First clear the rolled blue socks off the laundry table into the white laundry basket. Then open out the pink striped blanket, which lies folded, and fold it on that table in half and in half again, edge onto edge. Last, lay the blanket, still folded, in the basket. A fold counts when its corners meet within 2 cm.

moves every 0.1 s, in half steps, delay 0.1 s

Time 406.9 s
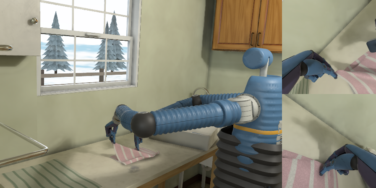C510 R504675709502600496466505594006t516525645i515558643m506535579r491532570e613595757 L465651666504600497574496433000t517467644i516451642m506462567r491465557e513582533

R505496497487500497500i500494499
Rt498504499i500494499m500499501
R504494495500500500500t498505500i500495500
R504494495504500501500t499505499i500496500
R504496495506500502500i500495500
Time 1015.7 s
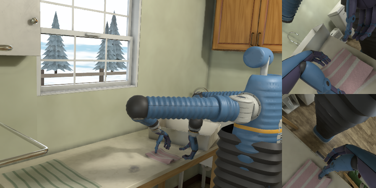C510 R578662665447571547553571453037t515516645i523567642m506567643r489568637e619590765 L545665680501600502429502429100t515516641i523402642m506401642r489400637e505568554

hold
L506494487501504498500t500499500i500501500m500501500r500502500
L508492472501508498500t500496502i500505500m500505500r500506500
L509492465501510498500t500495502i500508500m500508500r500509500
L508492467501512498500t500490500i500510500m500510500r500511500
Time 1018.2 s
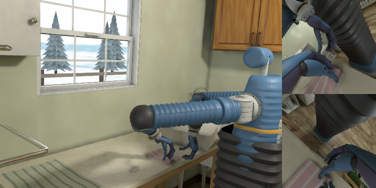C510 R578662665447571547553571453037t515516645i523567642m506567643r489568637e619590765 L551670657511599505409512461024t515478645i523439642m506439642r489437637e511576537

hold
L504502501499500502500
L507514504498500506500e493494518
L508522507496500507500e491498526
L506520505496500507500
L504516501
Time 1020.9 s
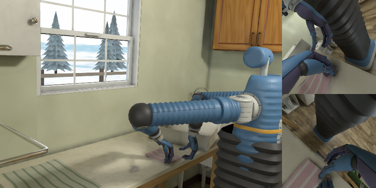C510 R578662665447571547553571453037t515516645i523567642m506567643r489568637e619590765 L550676657500600500408501461000t515458644i523449640m506449640r489448637e509575542

Lt500521500m500496502
Lt500517500m500497501
Lt500506500i500499501m500498501
L503496500t500499500i500498501
Lt500495500m500497501
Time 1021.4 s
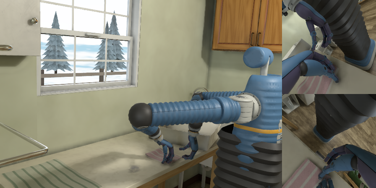C510 R578662665447571547553571453037t515516645i523567642m506567643r489568637e619590765 L550676658501600500408501461017t515477644i523445642m506446641r489444637e509575542

Li500498501
Li500499501
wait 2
L503490500m500499501
L503478500
L503460500m500501500
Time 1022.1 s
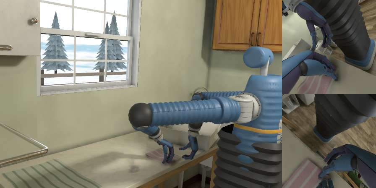C510 R578662665447571547553571453037t515516645i523567642m506567643r489568637e619590765 L550675657501600500408501461014t515473644i523444643m506443642r489444637e509574542

L503442500i500501500
L496448489500494500500
L487472473500484500500
L477486456500476500500e531496431
L471488445499470502500e539496418
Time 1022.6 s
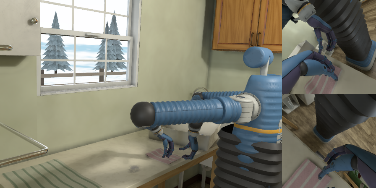C510 R578662665447571547553571453037t515516645i523567642m506567643r489568637e619590765 L549665655500600501410501456013t515473644i523445643m506444642r489444637e512572534

L472488450499472502500e540502423
L479492460499480502500e531504442
L489492480500488500500
L497494495
hold
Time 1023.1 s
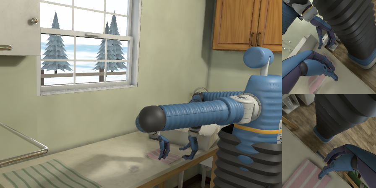C510 R578662664447571547553571453037t515516645i523567642m506567643r489568637e619591765 L542663644500600500421500439013t515473644i523445643m506444642r489444637e521572518

hold
hold
R516494512t500497499i500503500m500503499r500503500 L504496511500498500500t500502500i500497500m500498500r500497500
R532490525502500501500t500493499i500507500m500506499r500507500 L506496524500494500500t500506500i500494499m500494500r500494500
R541490533t500490499i500510500m500510500r500510500 L507494532499494502500t500509500i500491499m500491500r500491500
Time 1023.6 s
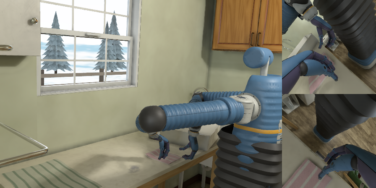C510 R579662665447571547553571453038t515515645i523567642m506568642r489568637e620590766 L542663644500600500422500438014t515473644i523444643m506444642r489444637e521572518

R542490534502500501500t500488499i500511500m500511500r500511500 L507494532499494502500t500511500i500489500m500489500r500489500
R542488534503500503500t500488498i500511500m500511500r500511500 L507494532500494500500t500512500i500489501m500489500r500489500
R542488534t500489498i500511500m500511500r500511500 L505494531500492500500t500512499i500489500m500489500r500489500
R541488533502500501500t500489498i500511500m500511500r501511500 L505494531500492500500t500512499i500489500m500489500r500489500
R539490534502500501500t500489501i500511500m500511500r501511500 L506494529500494500500t500511499i500489500m500489500r500489500
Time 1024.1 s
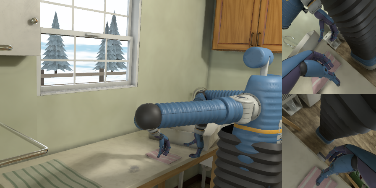C510 R589659674446569548552572454069t515500643i523584642m506584642r489585637e628588774 L543663653500600499426500433045t515489644i523429643m506428642r489428637e516571525

R542490534503500503500t500488499i500511500m500511500r500511500 L508496531502494501500t500511498i500489500m500489500r500489500
R542490534t500489499i500511500m500511500r500511500 L508496531502494501500t500511498i500489500m500489500r500489500e485492529
R536490529502502501500t500488497i500511500m500511500r500511500 L509496529500494500500t500511498i500489500m500489500r500489500
R530490523502502501500t500489498i500510500m500511500r500510500 L511498530500494500500t500510502i500491500m500492500r500491500
R518494513t500490497i500509500m500510500r500509500 L512502529t500507502
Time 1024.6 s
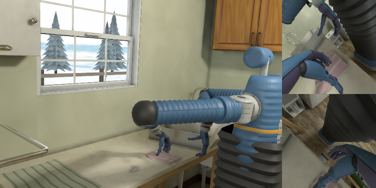C510 R599657683445567549550574455104t515483641i523602642m506601642r490602637e637585782 L544662661500600500430500429080t515506642i523411643m506411642r489410637e513569533

Rm500506500 L513500527
L513500527500498500500t500502500
L516502527
L518502529502498501500
L516502527
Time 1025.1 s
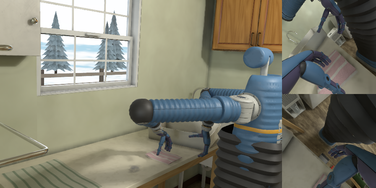C510 R601657685445567550550574455116t515473638i523610642m506611642r490611637e639584783 L547664668500600499431500427091t515512644i523406642m506407642r489405637e509570541

L516502527
L517502526501498498500e490498533
L516502527
L516504527
L514510520500498500500
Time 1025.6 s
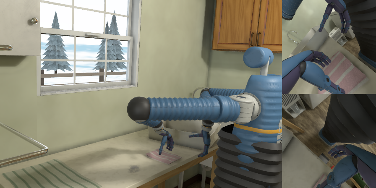C510 R601657685445567550550574455116t515473638i523610642m506611642r490611637e639584783 L550665676501600500433501426090t515512644i523406642m506406642r489405637e506569550

L511512515
L506514508
L506516502
L504510501
L503502500
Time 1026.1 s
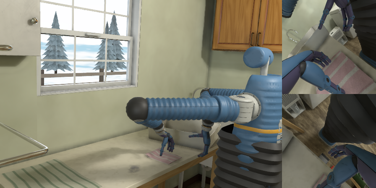C510 R601657685445567550550574455116t515473638i523610642m506611642r490611637e639584783 L552669679501600500433501426090t515512644i523406642m506406642r489405637e505571555

hold
hold
hold
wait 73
R519500514 L520494501497500503500
R535504527499498502500 L538492501493500508500
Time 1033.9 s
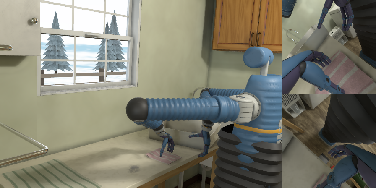C510 R601657685445567550550574455116t515473638i523610642m506611642r490611637e639584783 L552670679501600500433500426090t515512644i523406642m506406642r489405637e505571555

R541506535 L550490504492500509500e492482540
R538506530 L550490504492500509500e492480543
R524502518 L547492504493500508500
R509500505 L546494502492500506500
L540498500492500506500
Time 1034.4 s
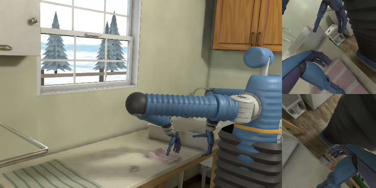C510 R609658692444567549550574455116t515473638i523610642m506611642r490611637e649585790 L564669680493600493434491426090t515512644i523406642m506406642r489405637e503567564

L534502500495500506500
L530508502496500505500
L529512504496500505500
L520514501
L510516498
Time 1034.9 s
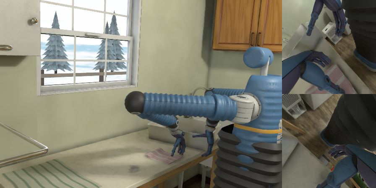C510 R608659691444567549550574455116t515473638i523610642m506611642r490611637e648585790 L571671680489599489434484426090t515512644i523406642m506406642r489405637e502567574

L503514497
L500512497e500506506
L498506496e500500503
L498500496
L497500495i500501500
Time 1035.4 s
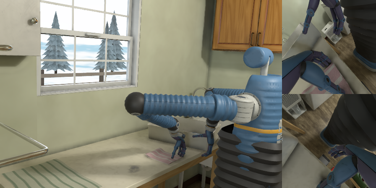C510 R608659691444567549550574455116t515473638i523610642m506611642r490611637e648585790 L571674679489599489434485426091t515512644i523405642m506406642r489405637e502568575

L495498493i500502500
L495498493i500503500
L495498493i500503500
L495498493
L498498493
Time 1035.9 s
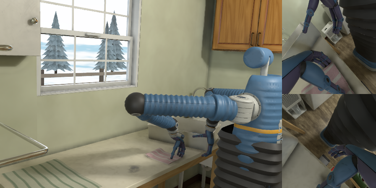C510 R608659691444567549550574455116t515473638i523610642m506611642r490611637e648585790 L569674677489599489434485426090t515511644i523406642m506406642r489405637e502568572

hold
L501498498
Li500499500
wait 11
Li500499501
hold
Lm500500499
Lm500500499
hold
Li500499500m500500501
hold
hold
hold
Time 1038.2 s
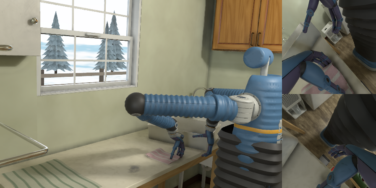C510 R608659691444567549550574455116t515473638i523610642m506611642r490611637e648585790 L569674677489599489434485426090t515512644i523406643m506406642r489405637e502568571

Li500498499
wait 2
L507498504
L509494508i500501500
L509490508
L509486508
